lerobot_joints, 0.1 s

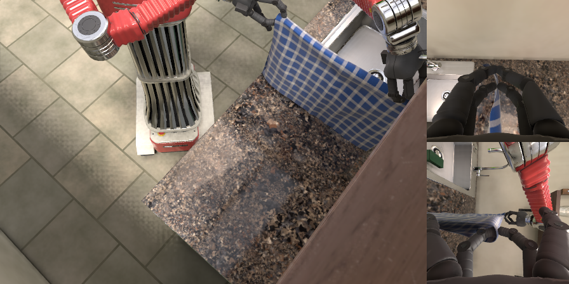R joints 93 -19 -84 101 19 -53 75, 301 417 1259, 35 92 -17, 6 17 98, 126, tips 18 -105 127, 18 79 144, -18 6 139, -18 -9 139. L joints 103 66 -72 68 -124 89 -51, 592 684 1265, 44 45 -78, 71 -71 0, 0, tips 18 2 147, 18 -7 148, -18 -9 148, -18 7 148. Torso joints 491. Camera 950 166 1990, -35 3 -93, 8 100 0
{"right_j1.pos": 92.8, "right_j2.pos": -19.2, "right_j3.pos": -83.7, "right_j4.pos": 100.6, "right_j5.pos": 19.0, "right_j6.pos": -53.2, "right_j7.pos": 74.5, "right_grip.pos": 100, "right_thumb_x.pos": 18.5, "right_thumb_y.pos": -104.8, "right_thumb_z.pos": 126.7, "right_index_x.pos": 18.4, "right_index_y.pos": 79.4, "right_index_z.pos": 144.0, "right_middle_x.pos": -18.4, "right_middle_y.pos": 6.2, "right_middle_z.pos": 138.9, "right_ring_x.pos": -18.4, "right_ring_y.pos": -9.2, "right_ring_z.pos": 139.5, "left_j1.pos": 102.7, "left_j2.pos": 65.8, "left_j3.pos": -71.5, "left_j4.pos": 67.8, "left_j5.pos": -124.0, "left_j6.pos": 88.7, "left_j7.pos": -50.7, "left_grip.pos": 0, "left_thumb_x.pos": 18.1, "left_thumb_y.pos": 2.3, "left_thumb_z.pos": 147.3, "left_index_x.pos": 18.4, "left_index_y.pos": -6.9, "left_index_z.pos": 147.9, "left_middle_x.pos": -18.4, "left_middle_y.pos": -9.1, "left_middle_z.pos": 147.7, "left_ring_x.pos": -18.4, "left_ring_y.pos": 6.6, "left_ring_z.pos": 147.5, "t1.pos": 490.8}

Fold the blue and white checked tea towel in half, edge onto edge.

{"right_j1.pos": 92.8, "right_j2.pos": -19.2, "right_j3.pos": -83.7, "right_j4.pos": 100.7, "right_j5.pos": 19.0, "right_j6.pos": -53.2, "right_j7.pos": 74.5, "right_grip.pos": 100, "right_thumb_x.pos": 18.5, "right_thumb_y.pos": -104.9, "right_thumb_z.pos": 126.7, "right_index_x.pos": 18.4, "right_index_y.pos": 79.5, "right_index_z.pos": 144.0, "right_middle_x.pos": -18.4, "right_middle_y.pos": -5.3, "right_middle_z.pos": 132.5, "right_ring_x.pos": -18.4, "right_ring_y.pos": 2.1, "right_ring_z.pos": 134.0, "left_j1.pos": 102.7, "left_j2.pos": 65.8, "left_j3.pos": -71.5, "left_j4.pos": 67.8, "left_j5.pos": -124.0, "left_j6.pos": 88.7, "left_j7.pos": -50.7, "left_grip.pos": 0, "left_thumb_x.pos": 18.1, "left_thumb_y.pos": -24.4, "left_thumb_z.pos": 130.2, "left_index_x.pos": 18.4, "left_index_y.pos": 30.5, "left_index_z.pos": 121.5, "left_middle_x.pos": -18.4, "left_middle_y.pos": 28.6, "left_middle_z.pos": 123.1, "left_ring_x.pos": -18.4, "left_ring_y.pos": -30.3, "left_ring_z.pos": 122.2, "t1.pos": 490.8}
